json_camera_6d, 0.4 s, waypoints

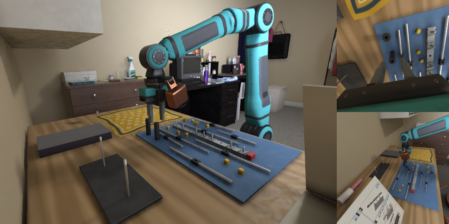R -45 24 681, 3 96 27, 79 -19 59, 40. Base. Camera 303, -3 -96 -27
{"arm": {"position": [-0.045, 0.024, 0.681], "rotation": [-0.618, -0.196, 0.761, 0.786, -0.191, 0.588], "gripper": 0.040}, "base": [0.000, 0.000, 0.000]}

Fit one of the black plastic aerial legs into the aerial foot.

{"arm": {"position": [-0.044, 0.069, 0.692], "rotation": [-0.618, -0.196, 0.761, 0.786, -0.191, 0.588], "gripper": 0.040}, "base": [0.000, 0.000, 0.000]}
